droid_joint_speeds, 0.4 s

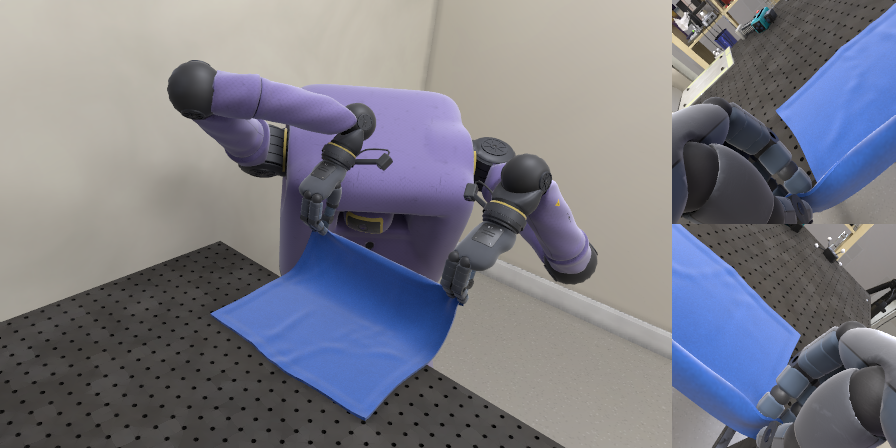R joints 155 24 -92 135 -74 109 -31, 459 -132 820, 0 -1 -100, 72 -69 1, 0, tips 16 27 106, 26 42 106, 7 42 106. L joints 98 20 -38 100 62 -98 16, 660 78 821, 2 -4 -100, -72 70 -5, 0, tips 17 -28 106, 26 -43 106, 7 -43 106. Torso joints 23. Camera 1364 -185 1277, -89 8 -44, 5 100 8

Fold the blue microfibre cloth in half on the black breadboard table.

[-0.06, 0.51, -0.13, -0.14, -0.40, 0.06, -0.69, 1.00, 0.000, 0.000, 0.000, 0.000, 0.000, 0.000, 0.000, 0.000, 0.000, 0.21, -0.36, -0.12, -0.62, -0.22, 0.32, -0.17, 1.00, 0.000, 0.000, 0.000, 0.000, 0.000, 0.000, 0.000, 0.000, 0.000, -0.002]
